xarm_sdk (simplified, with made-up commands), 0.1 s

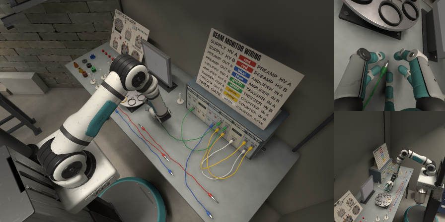R 568 206 35, 25 67 -69, 82 -53 -22, 43, tips 0 -29 147, 28 -9 147, 17 24 147, -17 24 147, -28 -9 147. Base. Camera 186 -435 1064, 34 46 -82, 74 -67 -7
arm.set_servo_cartesian([567.7, 206.3, 34.7, -162.5, -43.3, 44.9])
arm.set_gripper_position(230)
arm.move_thumb(0.0, -29.5, 146.8)
arm.move_index(27.8, -8.7, 146.7)
arm.move_middle(16.9, 24.0, 146.9)
arm.move_ring(-17.3, 23.9, 146.6)
arm.move_little(-28.1, -8.8, 146.5)
base.move(0.0, 0.0, 0.0)

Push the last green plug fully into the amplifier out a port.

arm.set_servo_cartesian([568.1, 206.1, 30.0, -162.6, -43.3, 44.9])
arm.set_gripper_position(229)
arm.move_thumb(0.0, -28.9, 146.7)
arm.move_index(26.9, -8.7, 146.7)
arm.move_middle(16.4, 23.0, 146.8)
arm.move_ring(-16.8, 23.2, 146.9)
arm.move_little(-27.2, -8.8, 146.5)
base.move(0.2, 0.0, 0.0)
